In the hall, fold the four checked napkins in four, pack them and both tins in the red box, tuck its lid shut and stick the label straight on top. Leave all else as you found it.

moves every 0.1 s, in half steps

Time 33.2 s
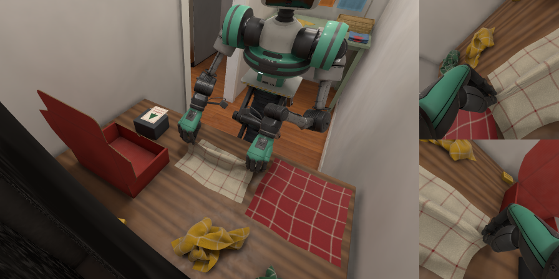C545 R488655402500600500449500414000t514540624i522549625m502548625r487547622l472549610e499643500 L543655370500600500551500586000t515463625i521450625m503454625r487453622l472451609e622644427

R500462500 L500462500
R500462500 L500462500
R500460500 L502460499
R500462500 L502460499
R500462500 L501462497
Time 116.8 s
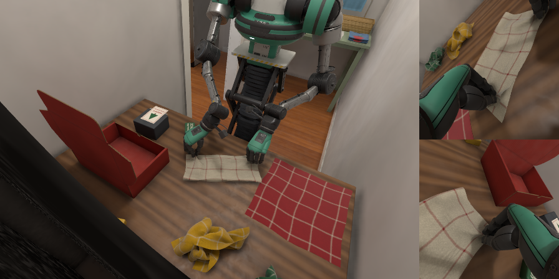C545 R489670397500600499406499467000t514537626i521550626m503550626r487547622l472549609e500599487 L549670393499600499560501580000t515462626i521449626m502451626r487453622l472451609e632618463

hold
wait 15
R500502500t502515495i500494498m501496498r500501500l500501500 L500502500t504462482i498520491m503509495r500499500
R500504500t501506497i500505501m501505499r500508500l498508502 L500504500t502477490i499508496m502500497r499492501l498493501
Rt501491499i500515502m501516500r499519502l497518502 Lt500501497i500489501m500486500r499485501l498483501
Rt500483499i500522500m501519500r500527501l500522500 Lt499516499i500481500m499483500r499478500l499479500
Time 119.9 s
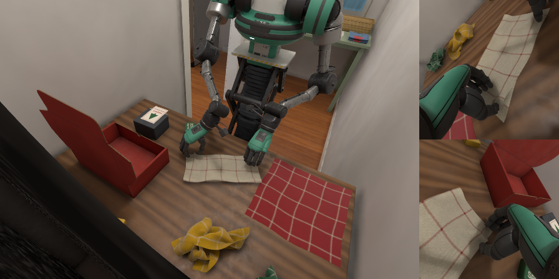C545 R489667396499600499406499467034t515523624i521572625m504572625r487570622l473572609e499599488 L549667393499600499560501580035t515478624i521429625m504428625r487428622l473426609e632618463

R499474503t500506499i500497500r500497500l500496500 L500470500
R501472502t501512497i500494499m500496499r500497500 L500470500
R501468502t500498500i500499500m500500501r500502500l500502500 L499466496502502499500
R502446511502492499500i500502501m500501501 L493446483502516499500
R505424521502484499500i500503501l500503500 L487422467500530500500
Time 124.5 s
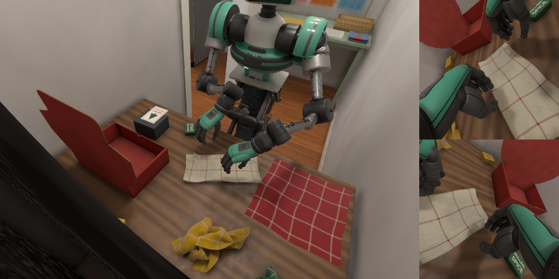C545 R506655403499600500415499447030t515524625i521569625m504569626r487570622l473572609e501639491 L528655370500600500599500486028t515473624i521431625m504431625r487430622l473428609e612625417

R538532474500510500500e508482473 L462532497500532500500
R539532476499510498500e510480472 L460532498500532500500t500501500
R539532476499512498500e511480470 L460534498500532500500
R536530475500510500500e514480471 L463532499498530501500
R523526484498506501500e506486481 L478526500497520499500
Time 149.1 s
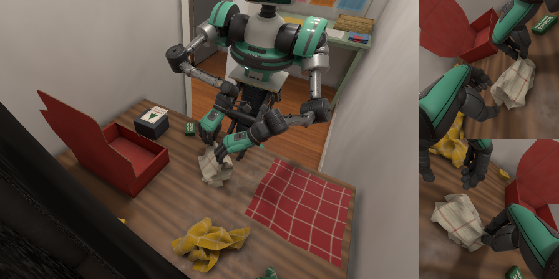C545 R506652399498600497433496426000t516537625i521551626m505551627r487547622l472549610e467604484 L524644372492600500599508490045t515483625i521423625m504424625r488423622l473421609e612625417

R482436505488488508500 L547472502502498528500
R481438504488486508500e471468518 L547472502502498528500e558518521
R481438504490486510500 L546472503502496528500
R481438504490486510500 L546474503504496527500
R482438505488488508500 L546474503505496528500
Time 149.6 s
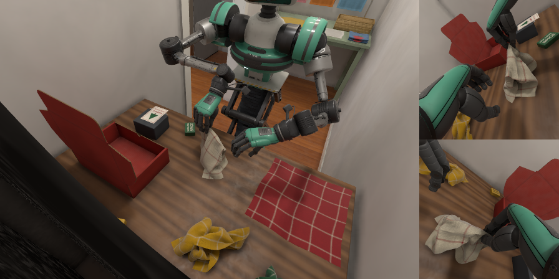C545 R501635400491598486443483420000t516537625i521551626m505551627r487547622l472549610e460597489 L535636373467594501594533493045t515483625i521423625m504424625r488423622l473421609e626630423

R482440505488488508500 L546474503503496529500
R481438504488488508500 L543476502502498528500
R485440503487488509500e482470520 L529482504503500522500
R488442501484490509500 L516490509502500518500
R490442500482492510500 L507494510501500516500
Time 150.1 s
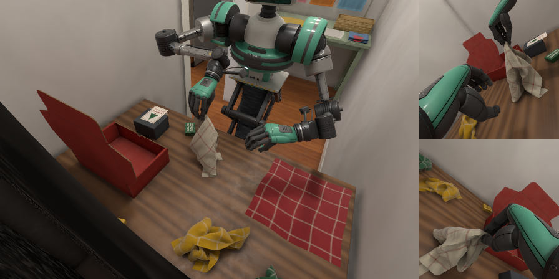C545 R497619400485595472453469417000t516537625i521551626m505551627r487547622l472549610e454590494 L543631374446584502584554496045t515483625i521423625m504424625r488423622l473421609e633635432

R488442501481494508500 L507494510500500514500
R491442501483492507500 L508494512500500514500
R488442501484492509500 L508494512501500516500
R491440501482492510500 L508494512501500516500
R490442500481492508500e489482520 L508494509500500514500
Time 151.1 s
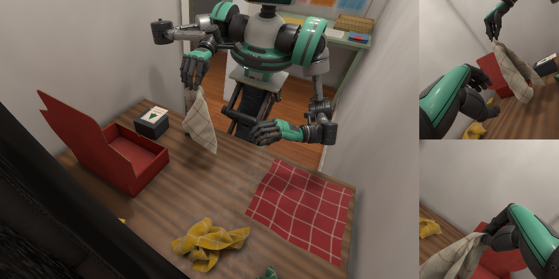C545 R491589399477578442472437427000t516537625i521551626m505551627r487547622l472549610e448583505 L546627379424565503565576497045t515483625i521423625m504424625r488423622l473421609e632643443

hold
hold
hold
hold
L500500500
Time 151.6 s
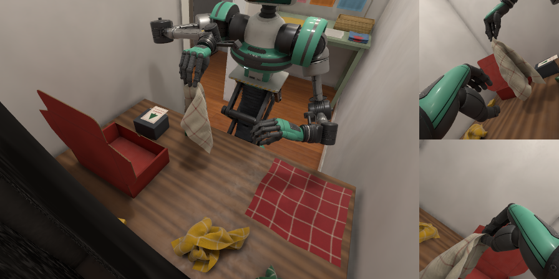C545 R490587399478577440473436428000t516537625i521551626m505551627r487547622l472549610e448583505 L547626380424565503565576497045t515483625i521423625m504424625r488423622l473421609e632643444

hold
hold
hold
hold
hold
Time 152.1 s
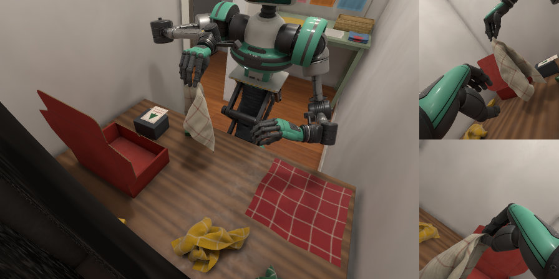C545 R490587399478577440473436428000t516537625i521551626m505551627r487547622l472549610e448583505 L547627380424565503565576497045t515483625i521423625m504424625r488423622l473421609e632643444

hold
hold
hold
hold
hold
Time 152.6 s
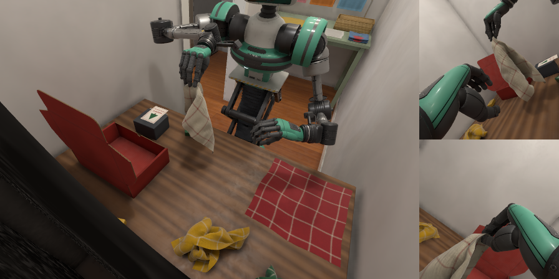C545 R490587399478577440473436428000t516537625i521551626m505551627r487547622l472549610e448583505 L547626380424565503565576497045t515483625i521423625m504424625r488423622l473421609e632643444

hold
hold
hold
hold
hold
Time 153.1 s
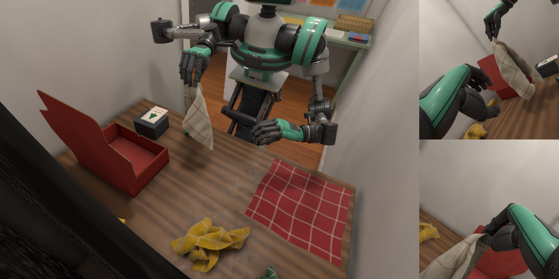C545 R490587399478577440473436428000t516537625i521551626m505551627r487547622l472549610e448583505 L547627380424565503565576497045t515483625i521423625m504424625r488423622l473421609e632643444

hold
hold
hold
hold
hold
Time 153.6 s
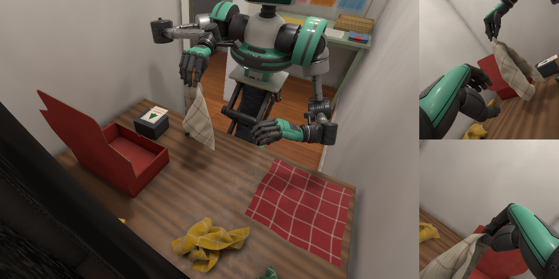C545 R490587399478577440473436428000t516537625i521551626m505551627r487547622l472549610e448583505 L547627380424565503565576497045t515483625i521423625m504424625r488423622l473421609e632643444

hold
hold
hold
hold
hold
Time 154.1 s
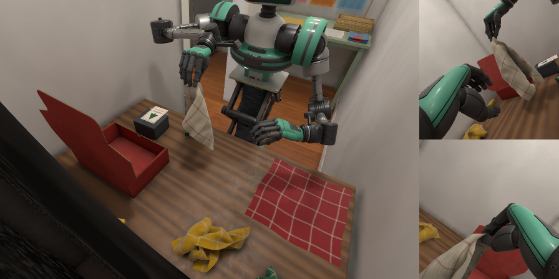C545 R490587399478577440473436428000t516537625i521551626m505551627r487547622l472549610e448583505 L547627380424565503565576497045t515483625i521423625m504424625r488423622l473421609e632643444

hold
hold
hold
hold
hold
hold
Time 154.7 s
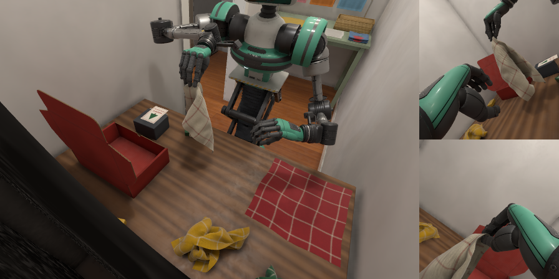C545 R490587399478577440473436428000t516537625i521551626m505551627r487547622l472549610e448583505 L547627380424565503565576497045t515483625i521423625m504424625r488423622l473421609e632643444

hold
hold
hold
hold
R524504503502490499500 L517498493502492489500
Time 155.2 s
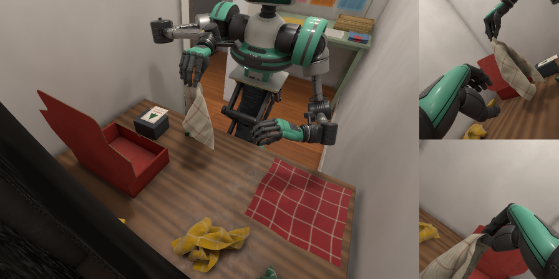C545 R490587399478577440473436428000t516537625i521551626m505551627r487547622l472549610e448583505 L547627380424565503565576497045t515483625i521423625m504424625r488423622l473421609e632643444

R547508504504480499500 L534496486503484476500
R558510506506476498500 L542494483502480472500
R558510506506476498500 L540494484502480472500
R558510506504476499500 L539494483502480472500
R556510508504476499500 L539496483504480471500
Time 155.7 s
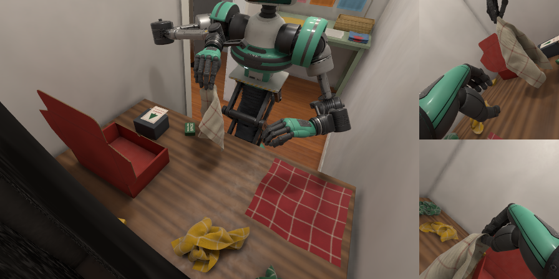C545 R505590400490580440487440421000t516537625i521551626m505551627r487547622l472549610e449584504 L557626375442581494580558511045t515483625i521423625m504424625r488423622l473421609e643638442

R555510506506476498500e503494493 L539496483504480471500
R555512506506478498500 L538496484502480472500
R550514509507480500500 L531496488501484477500
R546518514507482500500 L522498493503490483500
R542518515507484500500 L515498494504490488500
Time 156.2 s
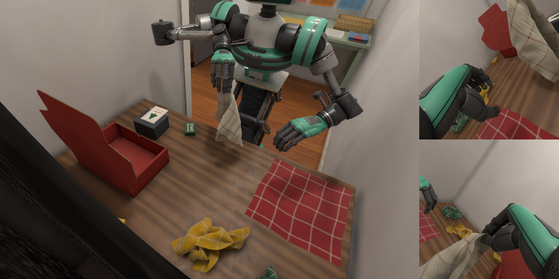C545 R519594403502583444503444417000t516537625i521551626m505551627r487547622l472549610e450584501 L567626371463592489589539525045t515483625i521423625m504424625r488423622l473421609e651630439

R540520516507486500500 L515498494505490489500
R540520516507486500500 L517498496505490489500
R542520515506486501500 L517498496504492488500
R542520515506486501500 L517498496504492488500
R542520515507486500500 L515498494504490488500
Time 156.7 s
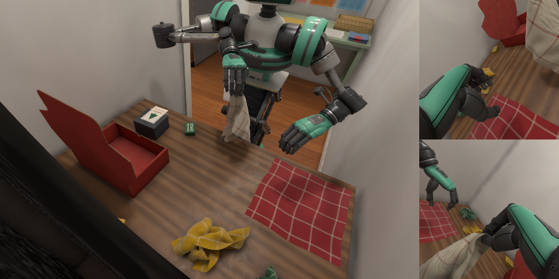C545 R530599407508586450514449415000t516537625i521551626m505551627r487547622l472549610e452585498 L571626370474596490590528535045t515483625i521423625m504424625r488423622l473421609e654626437

R542520515507486500500e507498485 L515498494504490488500
R537520511507486500500e505496487 L517500496505492489500
R514518500 L512498497503494493500
R491514487503496501500
R478514479503500501500
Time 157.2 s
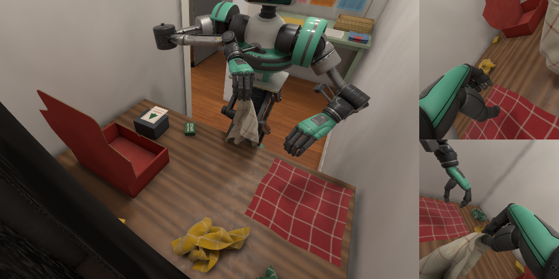C545 R536604408512589455522454414000t516537625i521551626m505551627r487547622l472549610e453585496 L575626369482598491589520541045t515483625i521423625m504424625r488423622l473421609e656623435

R475516478503500501500 L498500501
R478516479503500501500
R477516477503500501500
R477520477504500502500 L499502503
R474526476506502501500 L496504505502498499500
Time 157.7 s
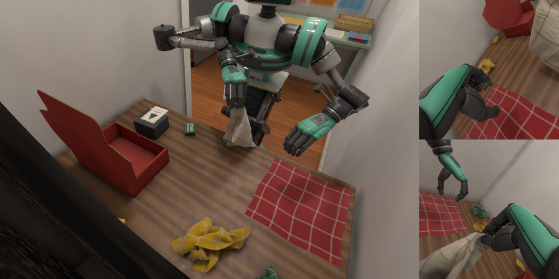C545 R530609402511590458522457413000t516537625i521551626m505551627r487547622l472549610e452587497 L575626369482598491589520541045t515483625i521423625m504424625r488423622l473421609e656623435

R475530474506502501500 L495504506
R475532474506502501500 L495502506501496497500
R475532474506502501500e504500495 L496504508
R475528478506502501500 L497504507501498497500
R485516486 L498502504
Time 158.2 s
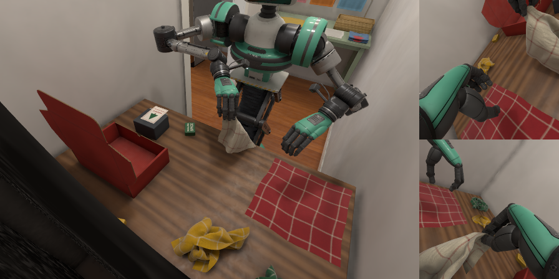C545 R523617395510592463521462410000t516537625i521551626m505551627r487547622l472549610e453588496 L573627371484598492588518543045t515483625i521423625m504424625r488423622l473421609e656623435

hold
hold
hold
hold
R498500501
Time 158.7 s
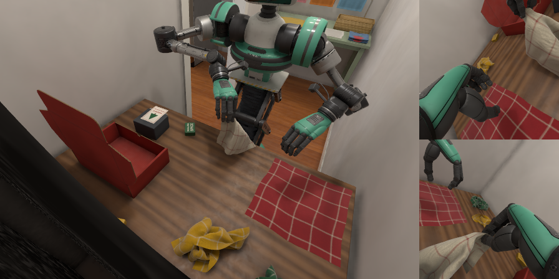C545 R523618395509592463521462410000t516537625i521551626m505551627r487547622l472549610e453588496 L573628371484598492588518543045t515483625i521423625m504424625r488423622l473421609e656623435

hold
R494506495 L498500501500498500500
R484518484503500501500 L498502504
R477528477506502501500 L496504505502496499500
R475532474506502501500 L495504506
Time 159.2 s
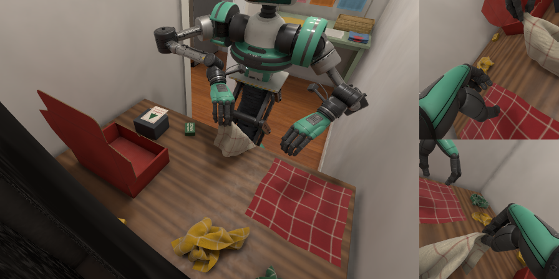C545 R520622392509593465521464409000t516537625i521551626m505551627r487547622l472549610e453589495 L573628371485598492588517545045t515483625i521423625m504424625r488423622l473421609e656623435

R475532474506502501500 L496504508501498497500
R475530474506502501500 L496504508501496497500
R476530475506502501500 L497504507
R474532476504502502500 L497504507502498499500
R473532475504502502500 L496504505502498499500
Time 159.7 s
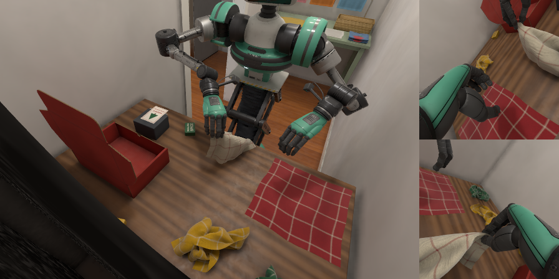C545 R513630385507595470520469407000t516537625i521551626m505551627r487547622l472549610e455591493 L572629373486599493587515548045t515483625i521423625m504424625r488423622l473421609e656624436

R475532474506502501500 L495504506501496497500
R475530474506502501500e510496483 L495504506501496497500
R473530475506502501500 L495504506502496499500
R473530475504502502500 L496504505502498499500
R476532475506502501500 L497504507502498499500
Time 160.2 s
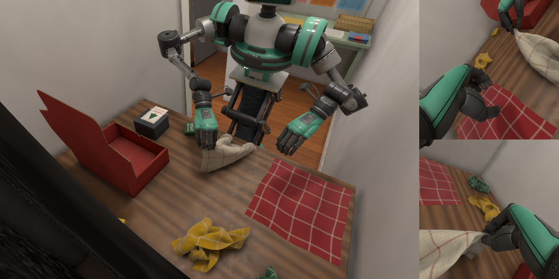C545 R506639378506597474518474405000t516537625i521551626m505551627r487547622l472549610e458591488 L571631374488599493585513550045t515483625i521423625m504424625r488423622l473421609e656624436

R476530475506500501500 L497504507501496497500
R473530475506500501500 L496504508
R473532475504502502500 L495504506501498497500
R475532474504502502500 L495504506502496499500
R475530474506502501500 L496504505502496499500
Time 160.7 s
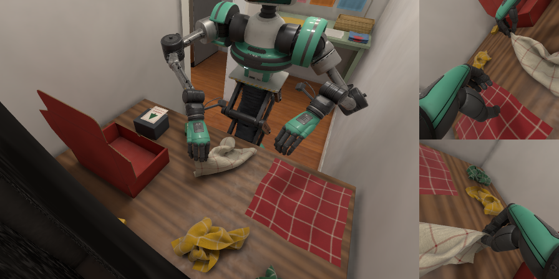C545 R499648372505598479518479404000t516537625i521551626m505551627r487547622l472549610e463593484 L570632376491599494584511553045t515483625i521423625m504424625r488423622l473421609e656624435

R475530474506502501500 L497504507502498499500
R476530475504502502500 L497504507501498497500
R474532476504502502500 L495504506501496497500
R473530475506502501500 L495504506502496499500
R474532472506502501500 L496504505502496499500
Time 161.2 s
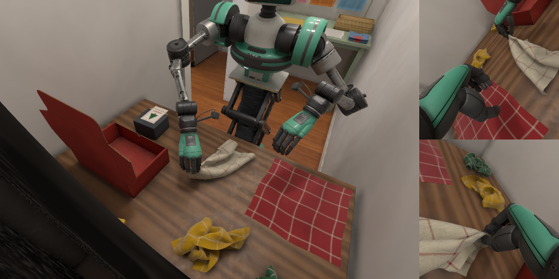C545 R492656365504599485517484403000t516537625i521551626m505551627r487547622l472549610e470597477 L569633378492600495583509556045t515483625i521423625m504424625r488423622l473421609e655624435

R476530475504502502500 L497506507
R479524480504502502500 L496506508
R481518484504500502500 L496506508
R483518482504500502500 L496506508
R483518482504500502500 L496506508
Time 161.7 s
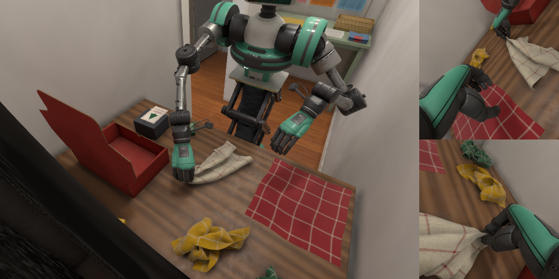C545 R487663360502599489516489402000t516537625i521551626m505551627r487547622l472549610e481600471 L568635379493600495582509556045t515483625i521423625m504424625r488423622l473421609e655624436

R483518482504500502500 L496506508
R489516491504500502500 L496506505
R496512498e553492478
L499500503
hold
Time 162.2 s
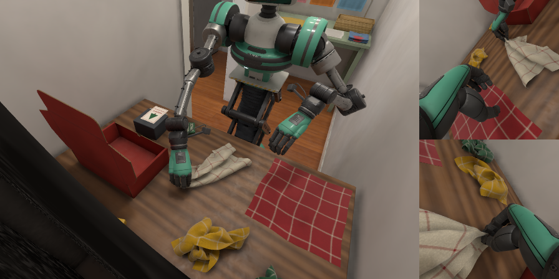C545 R485666357502600492517491402000t516537625i521551626m505551627r487547622l472549610e495599464 L567636381493600495582509556045t515483625i521423625m504424625r488423622l473421609e655625437

R500498500
hold
hold
hold
Rt500512496i500494498m500496498r500501500l500502500
Rt500502498i500504500m499506499r499510501l499509501
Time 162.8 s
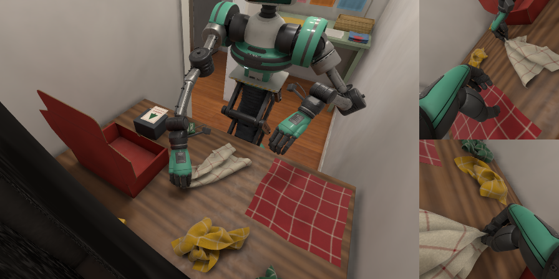C545 R485666357501600491516491402000t516537625i521551626m504552627r487548622l472550610e495599464 L567636381493600495582509556045t515483625i521423625m504424625r488423622l473421609e655625437

Rt499489499i500515500m499513499r499520500l499519501
Rt499484500i500521500m500516500r499522500l500521500
Rt500485500m500512499r501514499l501513499
Rm500509500r501507499l502507499
Rt500498500m500505500l501504499
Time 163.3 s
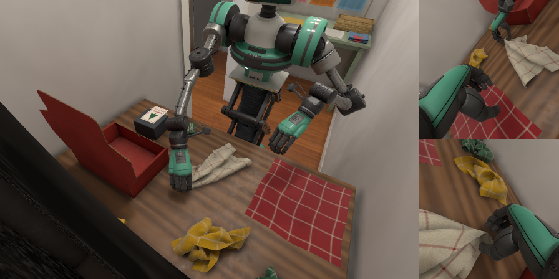C545 R485666357501600491516491402035t515521624i521572626m504571625r487572621l472572610e495599464 L567636381493600495582509556045t515483625i521423625m504424625r488423622l473421609e655625437

hold
hold
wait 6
R499478498
R498458497
R497450499
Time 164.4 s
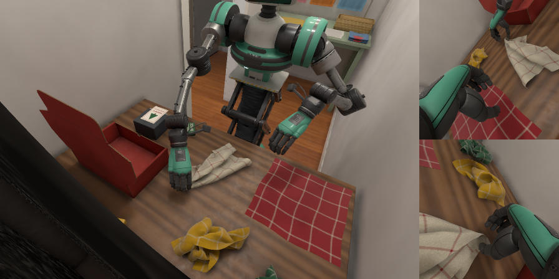C545 R484662357501600491516491402036t515521625i521572626m504572626r487573621l472574609e490598465 L567636381493600495582509556045t515483625i521423625m504424625r488423622l473421609e655625437

R501454504
R502462520502506499500
R507474542502510499500
R510482556502512499500
R514478566503514498500
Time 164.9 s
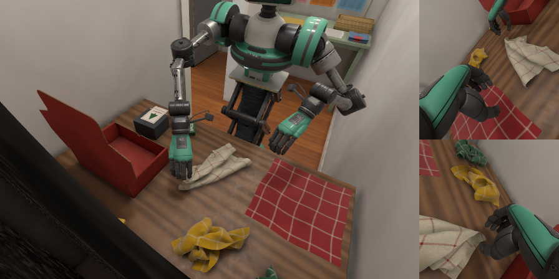C545 R485653364501600492510492401036t515521625i521572626m504572626r487573621l472575609e472593475 L567636381493600495582509556045t515483625i521423625m504424625r488423622l473421609e655625437

R514474573503516498500
R514474577504516499500e441468555
R514474577504516499500e452468550
R515474575506516498500
R515474575506516498500
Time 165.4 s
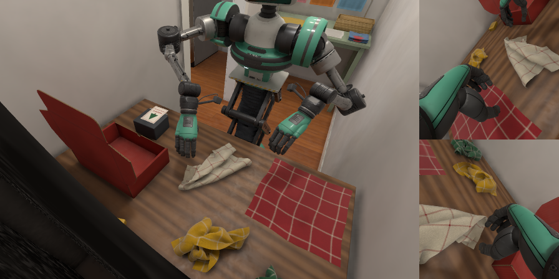C545 R489647384500600495495495400036t515521625i521572626m504572626r487573621l472575609e457586489 L567636381493600495582509556045t515483625i521423625m504424625r488423622l473421609e655625437

R513474576504516499500 L500500500
R513472576504516499500
R513472576504518499500e478480539
R515474575507518500500
R512474574507516500500
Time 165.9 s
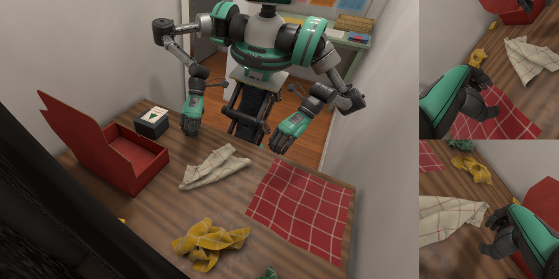C545 R492640404500600498479498402036t515521625i521572626m504572626r487573621l472575609e450581501 L567636381493600495582509556045t515483625i521423625m504424625r488423622l473421609e655625437

R512476567504514499500
R507484542
R502494513503502501500
hold
R501500497
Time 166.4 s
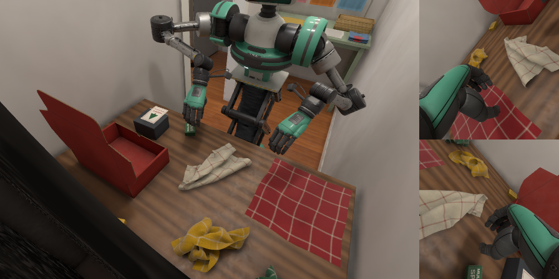C545 R494637414500600500473500404036t515521625i521572626m504572626r487573621l472575609e448580506 L567636381493600495582509556045t515483625i521423625m504424625r488423622l473421609e655625437

hold
hold
Re500514500
Re501544502
Re503570505
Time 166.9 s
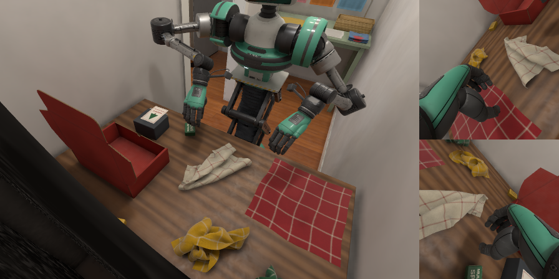C545 R494637414500600500473500404036t515521625i521572626m504572626r487573621l472575609e448584506 L567636381493600495582509556045t515483625i521423625m504424625r488423622l473421609e655625437

Re508576504
Re514576503
Re520576501
Re526578502
Re532578500
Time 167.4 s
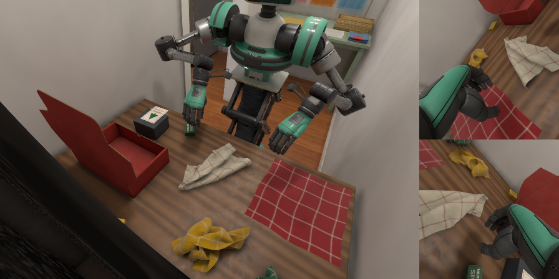C545 R494637414500600500473500404036t515521625i521572626m504572626r487573621l472575609e452604507 L567636381493600495582509556045t515483625i521423625m504424625r488423622l473421609e655625437

Re537578497
Re543576495
Re550576495
Re559572494
Re566570491
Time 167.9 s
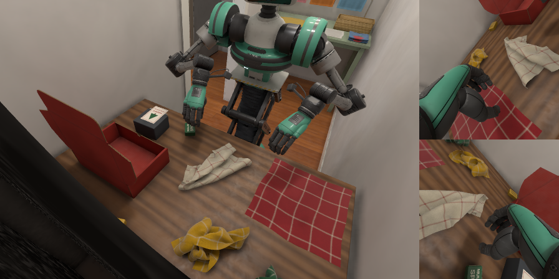C545 R494637414501600500474500404036t515521625i521572626m504572626r487573621l472575609e464624506 L567636381493600495582509556045t515483625i521423625m504424625r488423622l473421609e655625437

R500500500501502502500e573566489
R500502500e579560487
Re577550488
R501500502e550530492
Re519512496
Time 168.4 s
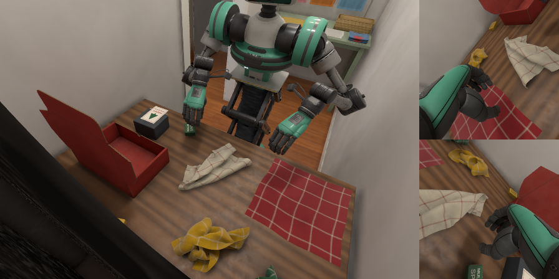C545 R494637414501600500473500404036t515521625i521572626m504572626r487573621l472575609e482638504 L567636381493600495582509556045t515483625i521423625m504424625r488423622l473421609e655625437

hold
hold
hold
Le493508500
Le473530506
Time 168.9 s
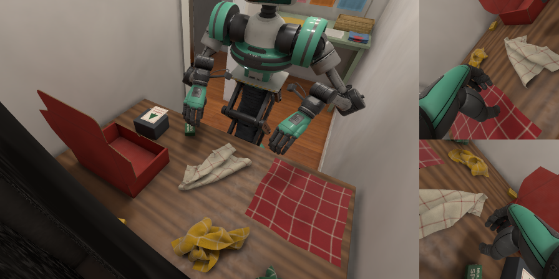C545 R494637414500600500473500404036t515521625i521572626m504572626r487573621l472575609e482639503 L567636381493600495582509556045t515483625i521423625m504424625r488423622l473421609e655626437

R500500500 L500500500e452550516
Le440556519
Le436552520
Le433548519
Le432542518
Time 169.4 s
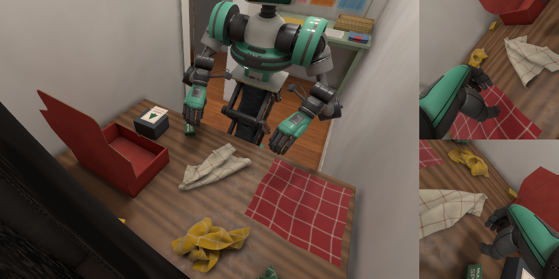C545 R494637414500600500473500404036t515521625i521572626m504572626r487573621l472575609e482638503 L567636381492600495582509556045t515483625i521423625m504424625r488423622l473421609e640639442

L500500500501500497500e430536519
Le446524513
L501500502
hold
hold
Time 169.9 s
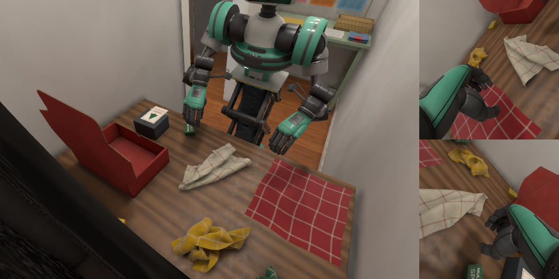C545 R494637414500600500473500404036t515521625i521572626m504572626r487573621l472575609e482638503 L567636381494600495582508556045t515483625i521423625m504424625r488423622l473421609e630644445

hold
L497500499500502500500t500498500m500501500r500501500
L489508502500514500500t500495500i500504500m500504500r500504500l500505500
L482518502499526498500t500496500
L479524505501534497500t500498500i500500501m500501500
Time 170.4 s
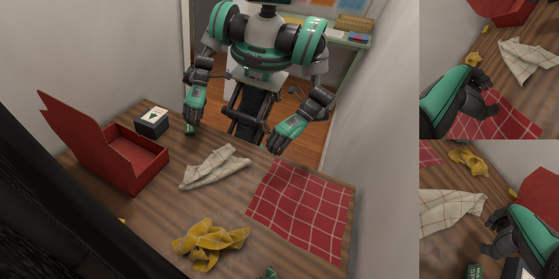C545 R494637414500600500473500404036t515521625i521572626m504572626r487573621l472575609e482638503 L564639381494600496589507545038t515479625i521426625m504427625r488426622l473425609e630644444

L477524506501536497500t500494499i500502500m500502499
L476522504500534500500t500499500i500502500m500501500
L476522504500534500500t500501500
L479524505501534497500
L479524505501534497500e486496483
